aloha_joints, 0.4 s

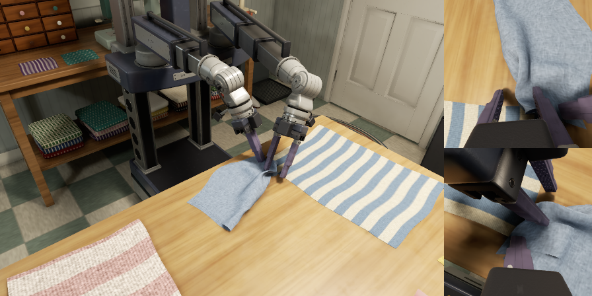R joints 3 41 53 11 -65 -25, 644 -160 816, 43 16 -89, 34 -94 0, 0. L joints -19 131 140 26 -73 -66, 716 -171 823, 14 -49 -86, -98 -17 -7, 43. Torso joints 538. Camera 1182 -717 1417, -63 49 -60, 61 79 1
[-0.340, 0.131, 0.140, 0.451, -1.271, -1.151, 0.54, 0.055, 0.041, 0.053, 0.200, -1.139, -0.444, 0.00, 0.538]

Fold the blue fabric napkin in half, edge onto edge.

[-0.333, 0.140, 0.149, 0.424, -1.225, -1.218, 0.54, 0.054, 0.041, 0.053, 0.197, -1.143, -0.442, 0.00, 0.538]
